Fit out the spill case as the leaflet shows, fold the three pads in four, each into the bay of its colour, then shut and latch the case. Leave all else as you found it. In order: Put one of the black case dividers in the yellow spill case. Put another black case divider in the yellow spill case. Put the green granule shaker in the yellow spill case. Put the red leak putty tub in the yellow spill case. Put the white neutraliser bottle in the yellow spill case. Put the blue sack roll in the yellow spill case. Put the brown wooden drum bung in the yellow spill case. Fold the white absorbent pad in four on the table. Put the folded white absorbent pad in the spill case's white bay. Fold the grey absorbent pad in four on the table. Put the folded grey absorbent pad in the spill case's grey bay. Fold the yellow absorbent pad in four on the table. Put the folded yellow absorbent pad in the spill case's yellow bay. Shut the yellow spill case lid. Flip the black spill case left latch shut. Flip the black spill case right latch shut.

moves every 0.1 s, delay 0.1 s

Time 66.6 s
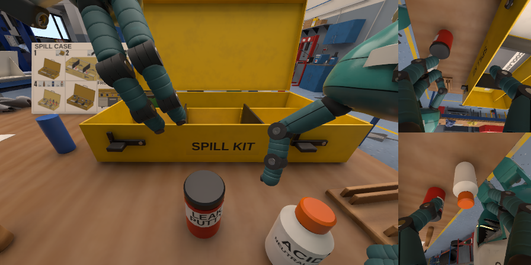C530 R527531267468593482550500413069t500456645i512543647m488543647e616492259 L491513289535593504487501599077t500548645i512454646m488454646e396457273 E500530

R500506500 L512506477500516499500
R500506500 L511511482500513499500
R500507500 L508517488500507499500
R500507500 L507521493
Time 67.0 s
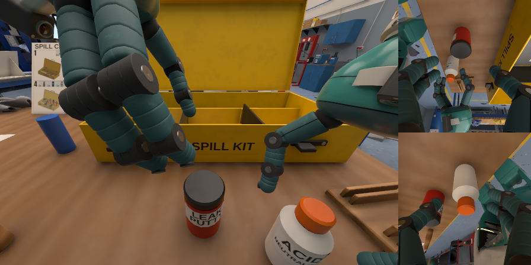C530 R527533267468593482550500413069t500456645i512543647m488543647e616494259 L496515279536593497509500600077t500548645i512454646m488454646e400459276 E500530

R500506499 L506522497
R500506499 L505523499
R500506500 L504524500e506511503
R500506500 L504524500
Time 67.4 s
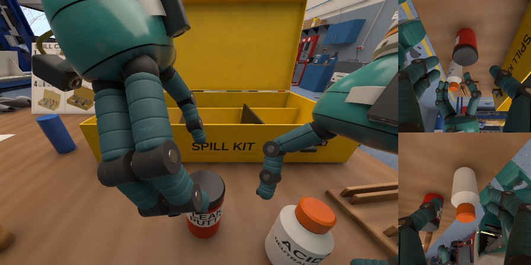C530 R527536267468593482550500413069t500456645i512543647m488543647e616495258 L499524276537593495513500599077t500548645i512454646m488454646e402466278 E500530

R500505500 L504521500
R499505500 L504519499
R499504500 L503515498
L502510499
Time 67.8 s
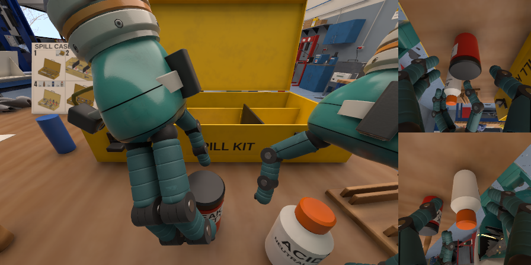C530 R527539267468593482550500413069t500456645i512543647m488543647e616497257 L500534276537593495512500599077t500548645i512454646m488454646e404471279 E500530

L501505499
hold
L500500500
hold
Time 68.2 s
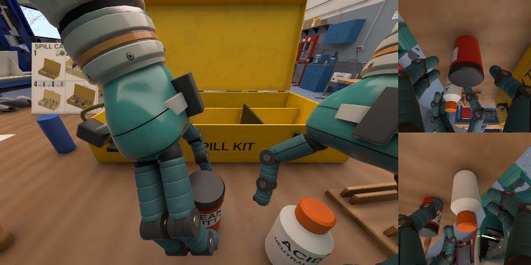C530 R526539267468593482550500413069t500456645i512543647m488543647e616497257 L501538276537593495512500599077t500548645i512454646m488454646e405473279 E500530

Rt500504500i500496500m500496500 Lt500495500i500505500m500504500
Rt500505500i500495500m500495500 Lt500494500m500505500
Rt500505500i500495500m500495500 Li500505500m500505500
R500501500t500505500i500495500m500495500 Lt500495500i500505500m500505500
Rt500505500i500495500m500495500 Lt500496500i500505500m500505500
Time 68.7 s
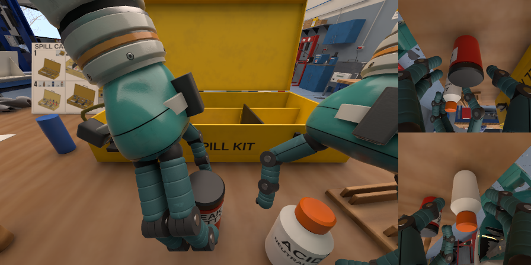C530 R526539267468593482550500413060t500461645i512538647m488538647e616497257 L501538276537593495512500599067t500542645i512458646m488458646e405473279 E500530

Rt500505500i500495500m500495500 Lt500495500i500505500m500505500
Rt500505500i500495500m500495500 Lt500495500i500505500m500505500
Rt500505500i500495500m500495500 Lt500495500i500505500m500505500
Rt500505500i500495500m500495500 Lt500495500i500505500m500505500
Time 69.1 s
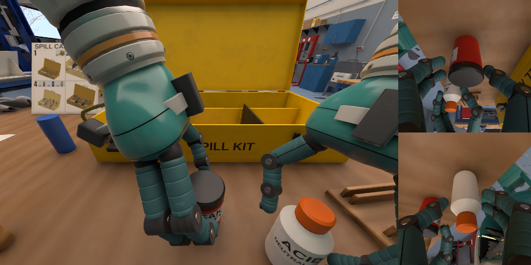C530 R526540267468593482550500413048t500467645i512533647m488532647e616497257 L501538276537593495512500599055t500537646i512464646m488464647e405473279 E500530

Rt500505500i500495500m500495500 Lt500495500i500505500m500505500
Rt500505500i500495500m500495500 Lt500501500i500505500m500505500
Rt500505500i500495500m500495500 Lt500502500i500505500m500505500
Rt500499500i500500499m500495500 Li500500501m500501500
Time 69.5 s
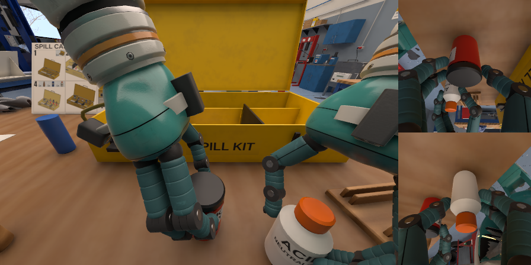C530 R526540267468593482550500413039t500472646i512528647m488527647e616497257 L501538276537593495512500599048t500534646i512469646m488469647e405473279 E500530

Rt500506499i500496499m500496499 Lt500492499i500503500m500503500
Rt500512497i500491498m500493498 Lt500486497i500507498m500507498
Rt500515495i500489497m500491497 Lt500482496i500511497m500511497
Rt500511496i500492498m500492497 Lt500485496m500512497
